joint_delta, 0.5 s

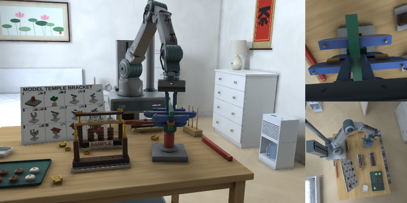R joints -26 35 -21 99 16 50 11, 577 92 981, 0 0 -100, -23 -97 0, 17. Torso joints 561. Base. Camera 1556 -215 1217, -95 22 -20, 23 97 1

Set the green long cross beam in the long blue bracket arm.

R503508503503503490497493 B500500500
